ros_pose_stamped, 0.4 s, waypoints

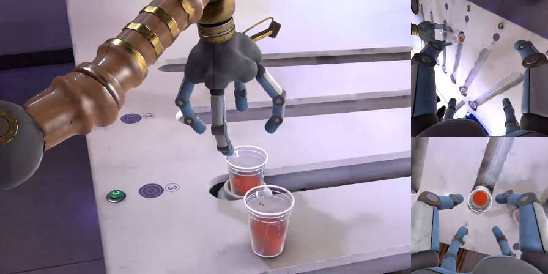R 856 -109 138, 18 6 -98, -44 -89 -14, 106, tips 0 -63 179, 63 0 179, 0 63 179, -63 0 179. L 725 371 345, 26 -56 -79, -88 20 -43, 195, tips 0 110 179, 110 0 179, 0 -110 179, -110 0 179. Camera 586 -1106 719, 18 84 -51, 97 -22 -2
right_pose: {position: {x: 0.8558, y: -0.1085, z: 0.1379}, orientation: {x: -0.968, y: 0.231, z: -0.079, w: 0.052}}
right_gripper: {position: 0.1059}
right_thumb: {thumb_x: 0.0000, thumb_y: -0.0626, thumb_z: 0.1790}
right_index: {index_x: 0.0626, index_y: -0.0003, index_z: 0.1790}
right_middle: {middle_x: 0.0000, middle_y: 0.0629, middle_z: 0.1791}
right_ring: {ring_x: -0.0631, ring_y: 0.0001, ring_z: 0.1792}
left_pose: {position: {x: 0.7246, y: 0.3706, z: 0.3449}, orientation: {x: 0.546, y: -0.772, z: 0.321, w: 0.060}}
left_gripper: {position: 0.1954}
left_thumb: {thumb_x: 0.0000, thumb_y: 0.1098, thumb_z: 0.1788}
left_index: {index_x: 0.1099, index_y: 0.0000, index_z: 0.1788}
left_middle: {middle_x: 0.0000, middle_y: -0.1099, middle_z: 0.1788}
left_ring: {ring_x: -0.1099, ring_y: 0.0000, ring_z: 0.1788}

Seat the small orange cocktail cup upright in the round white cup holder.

right_pose: {position: {x: 0.8213, y: -0.1106, z: 0.1926}, orientation: {x: -0.969, y: 0.232, z: -0.074, w: 0.050}}
right_gripper: {position: 0.1063}
right_thumb: {thumb_x: 0.0000, thumb_y: -0.0628, thumb_z: 0.1790}
right_index: {index_x: 0.0625, index_y: 0.0001, index_z: 0.1794}
right_middle: {middle_x: 0.0000, middle_y: 0.0632, middle_z: 0.1792}
right_ring: {ring_x: -0.0630, ring_y: 0.0002, ring_z: 0.1793}
left_pose: {position: {x: 0.7246, y: 0.3708, z: 0.3446}, orientation: {x: 0.546, y: -0.772, z: 0.321, w: 0.059}}
